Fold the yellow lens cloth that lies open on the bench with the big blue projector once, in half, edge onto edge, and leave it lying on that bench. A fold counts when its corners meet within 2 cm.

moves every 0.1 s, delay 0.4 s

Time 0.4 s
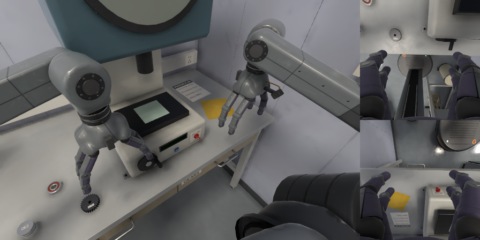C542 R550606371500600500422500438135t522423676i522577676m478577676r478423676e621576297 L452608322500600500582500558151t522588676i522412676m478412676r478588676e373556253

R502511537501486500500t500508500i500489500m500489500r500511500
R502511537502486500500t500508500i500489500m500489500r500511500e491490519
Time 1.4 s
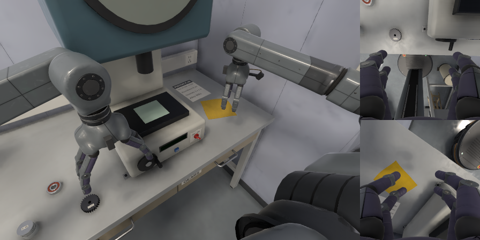C542 R552620411500600499463499407078t522446676i522543676m478543676r478457676e611563320 L452608322500600500582500558151t522588676i522412676m478412676r478588676e373556253

R501521530502485500500t500512500i500496500m500496500r500504500
R501520528501486500500t500501499i500497499m500497499r500503499
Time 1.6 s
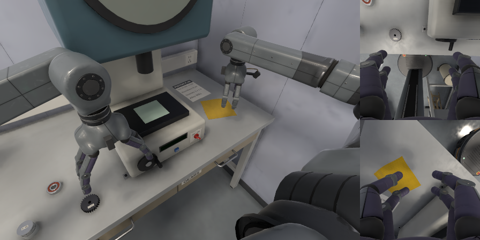C542 R552622417501600499472499404068t522451676i522538676m478538676r478462676e608558325 L452608322500600500582500558151t522588676i522412676m478412676r478588676e373556253

R500522525501487500500t500507498i500487496m500487496r500513496e471483521
R500520524501488500500t500505500i500499500m500499500r500501500
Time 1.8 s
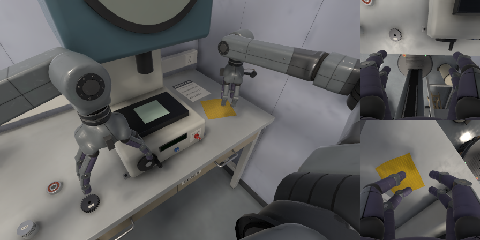C542 R552628426500600499486499401050t522460676i522530676m478530676r478470676e603553329 L452608322500600500582500558151t522588676i522412676m478412676r478588676e373556253

R501517521501489501500t500503501i500503501m500503501r500497501
R500515516501491501500t500499501i500505502m500505502r500495502e477495513
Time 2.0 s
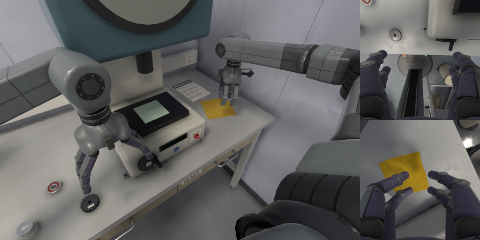C542 R553632432500600499497499400041t522467676i522528676m478528676r478472676e598548334 L452608322500600500582500558151t522588676i522412676m478412676r478588676e373556253

R500512513501492500500t500501501i500503501m500503501r500497501e479496511
R500508511501494500500t500502500
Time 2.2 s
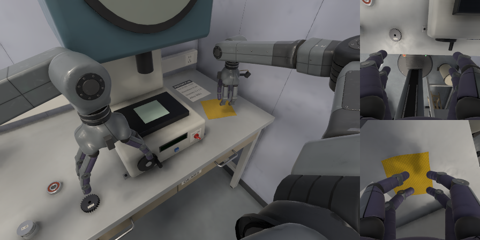C542 R553637438501600499506499400034t522469675i522522674m478522674r478478674e591544339 L452608322500600500582500558151t522588676i522412676m478412676r478588676e373556253

R500507507501496500500i500501500m500501500r500499500
R500503505
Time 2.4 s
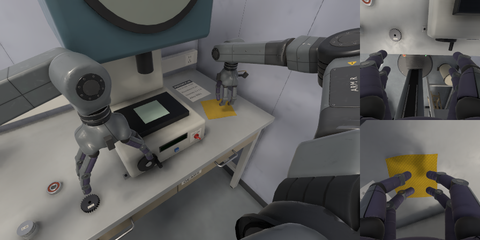C542 R553640441500600499513499401034t522471676i522524675m478524675r478476675e585543343 L452609322500600500582500558151t522588676i522412676m478412676r478588676e373556253

R500501502500499500500
hold
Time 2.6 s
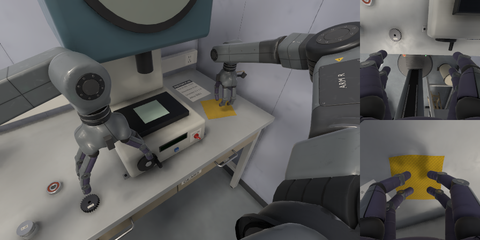C542 R553643445500600499520499402036t522471676i522527676m478527676r478473676e580542345 L452608322500600500582500558151t522588676i522412676m478412676r478588676e373556253

hold
R493505499501501500500t500505500i500495500m500495500r500505500
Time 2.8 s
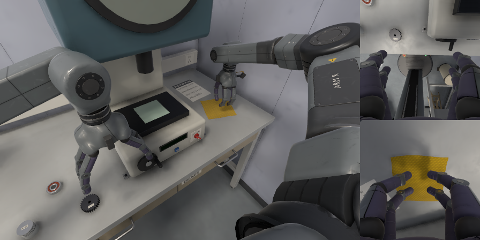C542 R553644446500600500522500403035t522472676i522527676m478527676r478473676e578542346 L452608322500600500582500558151t522588676i522412676m478412676r478588676e373556253

R488511498500502500500
R488513498500502500500t500505500i500495500m500495500r500505500
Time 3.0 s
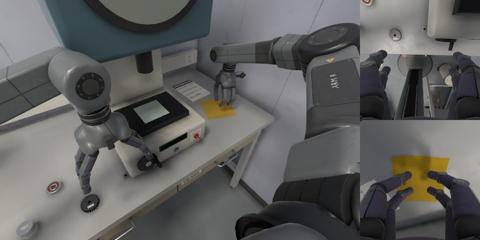C542 R553644446500600500523500403036t522472676i522527676m478527676r478473676e577543347 L452608322500600500582500558151t522588676i522412676m478412676r478588676e373556253

R490512500500502500500t500505500i500495500m500495500r500505500e490500504
R494510500t500505500i500495500m500495500r500505500e490498503
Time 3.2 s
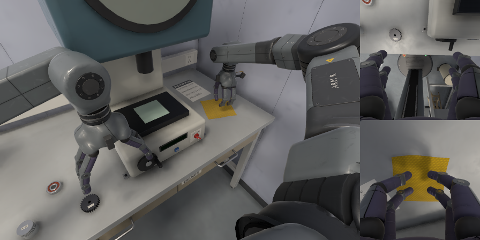C542 R553644446500600500523500403036t522472676i522527676m478527676r478473676e577543347 L452608322500600500582500558151t522588676i522412676m478412676r478588676e373556253

R497508499t500505500i500495500m500495500r500505500e492498503
R500506499t500505500i500495500m500495500r500505500e496498501
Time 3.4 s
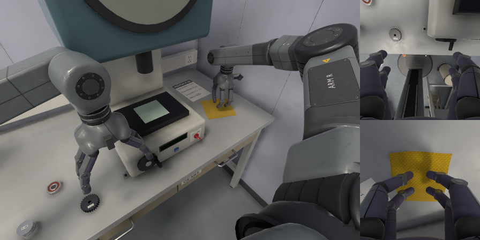C542 R550647446500600500521500402027t522477676i522523676m478523676r478477676e576543348 L452608322500600500582500558151t522588676i522412676m478412676r478588676e373556253

R500504500t500505500i500495500m500495500r500505500
R500504500t500505500i500495500m500495500r500505500
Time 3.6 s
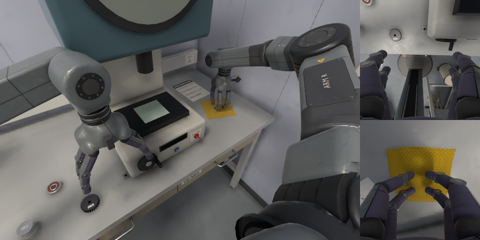C542 R548650446500600500520500402022t522479676i522521676m478521676r478479676e574543348 L452608322500600500582500558151t522588676i522412676m478412676r478588676e373556253

Rt500505500i500495500m500495500r500505500
Rt500505500i500495500m500495500r500505500
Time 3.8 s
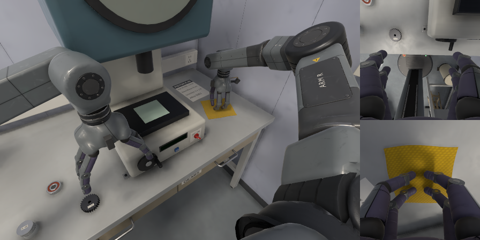C542 R548652446500600500520500402016t522483676i522518676m478518676r478482676e572543349 L452608322500600500582500558151t522588676i522412676m478412676r478588676e373556253

Rt500505500i500495500m500495500r500505500
R501504499t500504500i500495500m500496500r500505500
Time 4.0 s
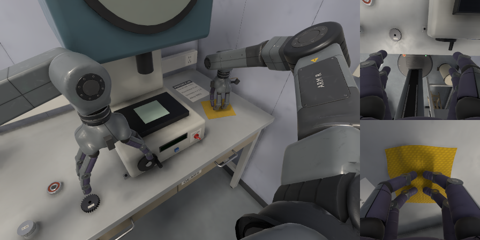C542 R547652446500600500520500402010t522486676i522515676m478515676r478485676e571543350 L452609322500600500582500558151t522588676i522412676m478412676r478588676e373556253

Rt500505500i500495500m500496500r500505500
R501505499t500500499i500499500m500495500r500506500
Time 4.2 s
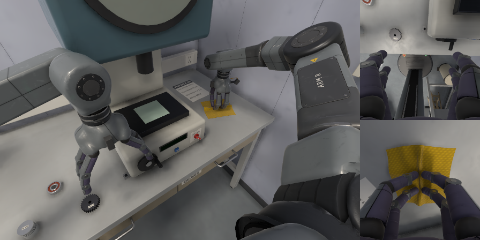C542 R547652446500600500520500402004t522489676i522512676m478512676r478488676e571543350 L452609322500600500582500558151t522588676i522412676m478412676r478588676e373556253

Rt500500499m500494499r500506499
Rt500503499i500497499m500497499r500503499
